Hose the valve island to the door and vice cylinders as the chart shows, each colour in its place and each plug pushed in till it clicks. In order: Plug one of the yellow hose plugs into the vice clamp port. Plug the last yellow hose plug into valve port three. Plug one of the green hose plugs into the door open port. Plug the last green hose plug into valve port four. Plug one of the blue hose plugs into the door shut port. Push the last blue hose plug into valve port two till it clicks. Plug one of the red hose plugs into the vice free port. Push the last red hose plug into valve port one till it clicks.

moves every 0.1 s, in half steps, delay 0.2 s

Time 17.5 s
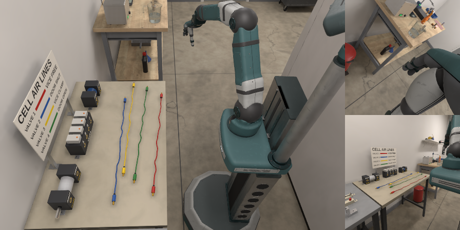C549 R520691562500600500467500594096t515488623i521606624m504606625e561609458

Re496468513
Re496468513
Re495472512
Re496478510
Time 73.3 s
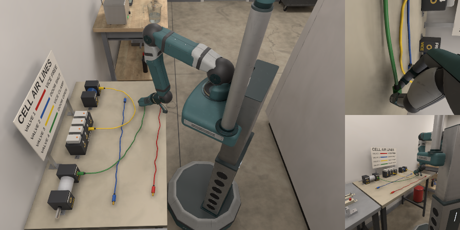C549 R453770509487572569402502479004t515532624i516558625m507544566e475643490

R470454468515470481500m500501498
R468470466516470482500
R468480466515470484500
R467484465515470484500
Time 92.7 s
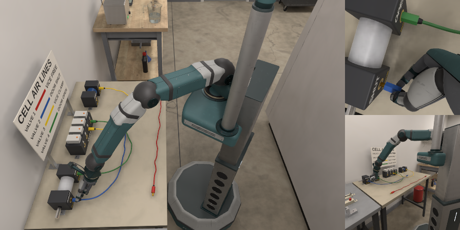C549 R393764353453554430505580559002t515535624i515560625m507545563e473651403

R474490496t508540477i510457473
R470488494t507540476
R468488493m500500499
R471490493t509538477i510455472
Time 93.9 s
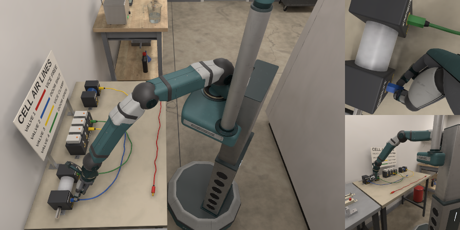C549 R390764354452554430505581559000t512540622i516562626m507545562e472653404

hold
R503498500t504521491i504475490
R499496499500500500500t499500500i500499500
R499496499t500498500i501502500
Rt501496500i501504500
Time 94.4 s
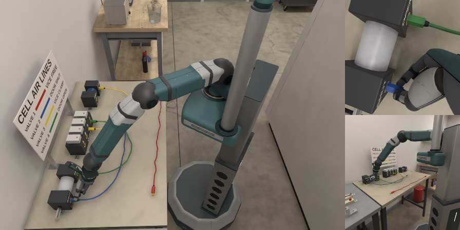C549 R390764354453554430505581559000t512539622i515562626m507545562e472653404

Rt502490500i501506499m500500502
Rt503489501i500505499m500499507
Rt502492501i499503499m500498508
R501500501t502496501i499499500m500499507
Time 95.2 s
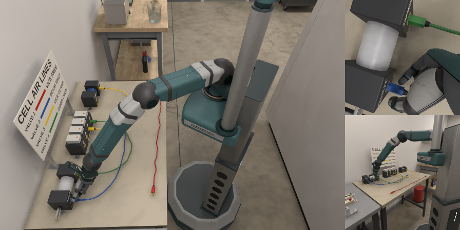C549 R390764354452554430504581559015t515526624i515569625m507543571e472653404

R516468528503494503500
R524458551507486507500
R528456571512476511500
R525462577516472512500
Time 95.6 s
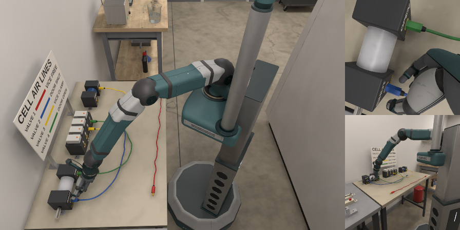C549 R391760356453554430502580560024t515520625i515574625m507544574e473647405

R521472575516470512500
R519480571516470512500
R518482570519470512500
R518486570519470512500
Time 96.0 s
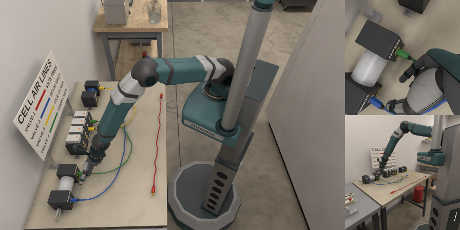C549 R397752372463557427483573566025t515520625i515575625m507544574e473632412

R516488569519472512500
R515490567519472512500
R515490567520472510500
R513492566520472510500
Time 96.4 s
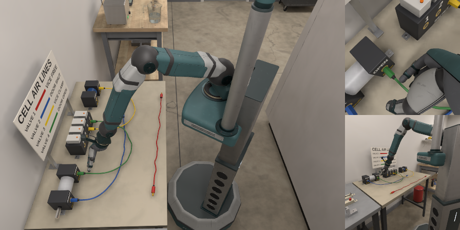C549 R401749387473564428461561569025t515520625i515575625m507544574e473624420

R515494564520472510500
R515494564522472509500
R515494564522474509500
R513494563522474509500
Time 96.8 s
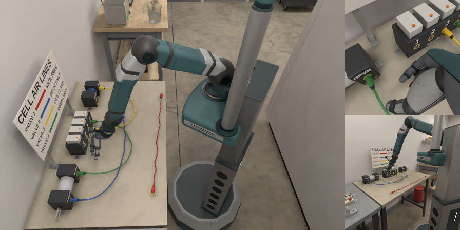C549 R404748401482573434442546567025t515520625i515575625m507544574e473620427

R513496563523474507500
R513496563525474509500
R515496562525474509500
R515498562524474506500
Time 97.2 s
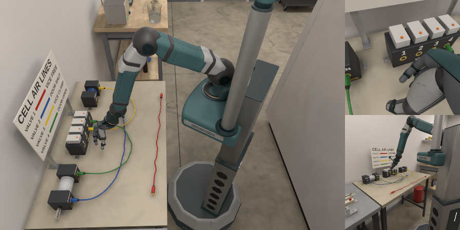C549 R408747415490583444427531560025t515520625i515575625m507544574e473616435

R513500560524474506500
R513500560524474506500
R513500560526474504500
R513500560526474504500
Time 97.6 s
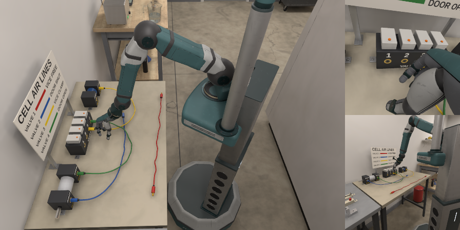C549 R411747429494591459414517549025t515520625i515575625m507544574e474614441

R514500559526476504500
R516502560526476504500
R514504559527476503500
R514506559527476503500
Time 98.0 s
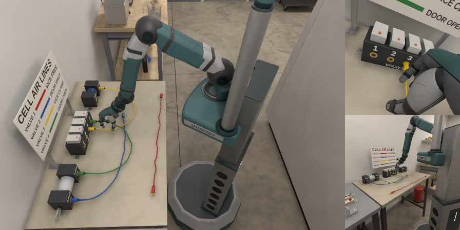C549 R413747441497597474407506536025t515520625i515575625m507544574e474613448

R514508559528476501500
R514510559528476501500
R514512559527476500500
R514514559528478499500
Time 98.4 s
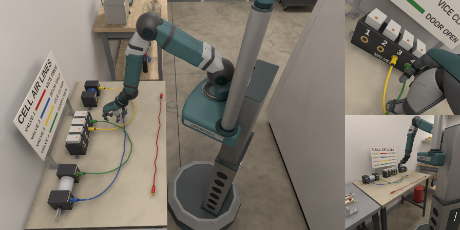C549 R417749455497600496401498516025t515520625i515575625m507544574e475613454

R514516559528478499500
R514520559528478499500
R514528559528478499500
R516542557530478497500
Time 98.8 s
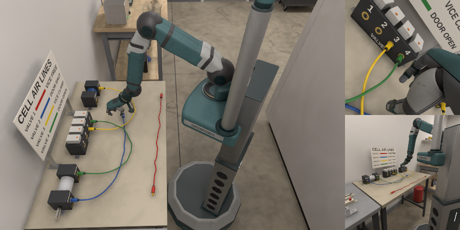C549 R419752469496599517400496498025t515520625i515575625m507544574e474615460

R516554554527480497500
R511552539520486499500
R505540518
R503522506503498500500
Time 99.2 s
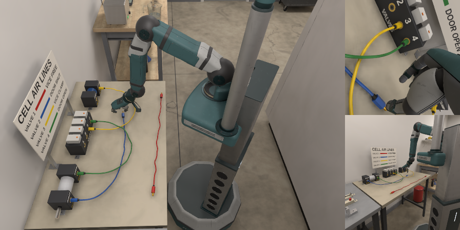C549 R422760481493593536402500481025t515520625i515575625m507544574e471623466

R501508501
hold
hold
R499512501t501508500i500495500
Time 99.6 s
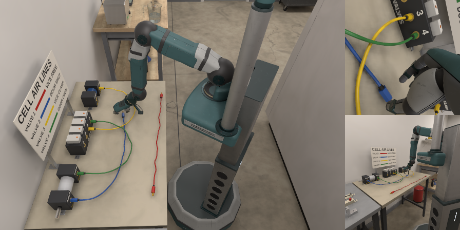C549 R423766484492591540402501478025t515520625i515575625m507544574e469629468

R500524503
R500530503t500508500i500495500
R499530501t500506500i500495500
R501524499t500505500i500495500
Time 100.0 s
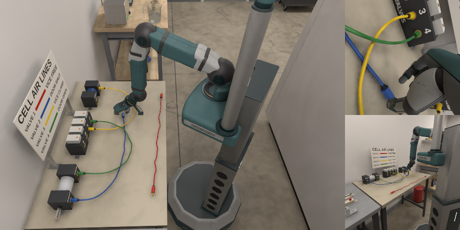C549 R423768484493591540402501479018t515525625i515572625m507544574e469631469

R500516500t500505500i500495500
Rt500506500i500495500
Rt500506500i500495500
Rt500506500i500495500
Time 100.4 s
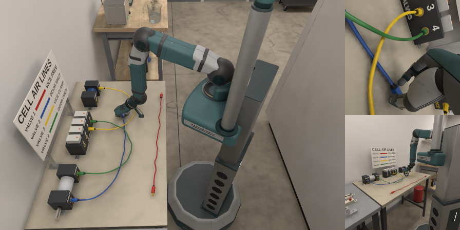C549 R423774484492591540402501479009t515531625i515566625m507544574e467636469

Rt500502499i500498499
Rt501511496i502490497m500500498
Rt502520492i503481493m500500497
hold
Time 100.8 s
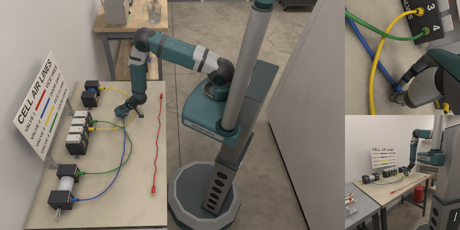C549 R423774484492591540402501479004t515535625i515563626m507544574e467636469

Rt501511496i502488496m500500497
Rm500500497
Rm500500497
Ri502489497m500500497
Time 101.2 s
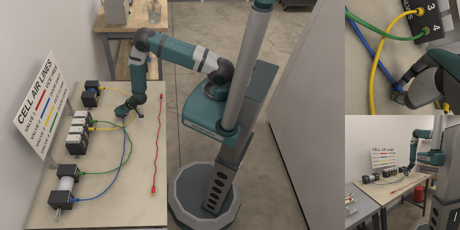C549 R423774484492591540402501479002t515536624i515562625m507544571e467637469

R501496499
R500478497500498500500m500500497
R497456494501496499500
R495436482507486493500m500500497
